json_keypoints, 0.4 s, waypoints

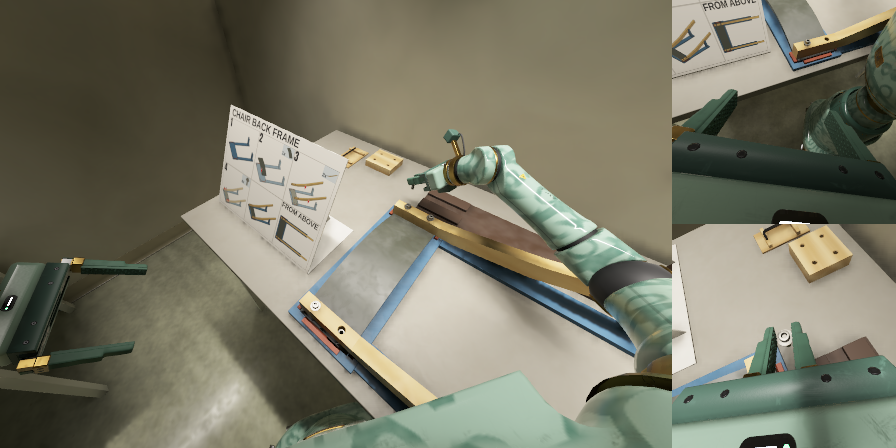R 622 -375 110, 71 25 -65, 35 -94 2, 20. L 368 251 180, 11 -79 -61, -99 -6 -11, 110. Base. Head -14 49. Camera 164 -19 518, 64 -16 -75, -25 -97 0
{"right": {"points": [536.4, -405.3, 188.1, 615.1, -356.5, 109.3, 628.9, -393.5, 110.0]}, "left": {"points": [354.0, 345.4, 252.8, 303.3, 246.9, 173.1, 432.3, 254.8, 187.2]}, "base": [0.0, 0.0, 0.000], "head": [-0.248, 0.851]}

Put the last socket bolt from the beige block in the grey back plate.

{"right": {"points": [536.0, -405.2, 276.6, 616.2, -360.6, 197.9, 626.9, -389.2, 198.4]}, "left": {"points": [352.6, 344.7, 340.3, 302.5, 246.1, 260.4, 431.4, 254.0, 275.6]}, "base": [-0.2, 0.0, 0.000], "head": [-0.249, 0.851]}
